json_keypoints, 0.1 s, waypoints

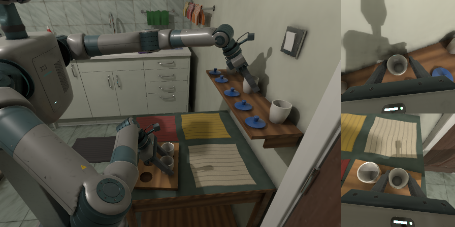R 555 -158 800, 59 -3 -81, -5 -100 0, 60. L 946 20 1085, 60 -13 -79, -20 -98 0, 78. Base. Camera 525 -715 1437, 6 84 -54, 100 -8 -2
{"right": {"points": [485.0, -154.6, 897.7, 557.4, -118.6, 800.5, 553.0, -198.0, 800.4]}, "left": {"points": [873.4, 35.0, 1179.9, 935.8, -28.1, 1085.4, 955.6, 67.6, 1085.1]}, "base": [0.0, 0.0, 0.000]}

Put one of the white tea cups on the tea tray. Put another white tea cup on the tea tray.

{"right": {"points": [485.0, -154.9, 897.8, 557.5, -111.2, 800.6, 552.5, -205.6, 800.3]}, "left": {"points": [873.8, 35.3, 1179.4, 936.2, -26.0, 1084.8, 955.9, 65.7, 1084.9]}}
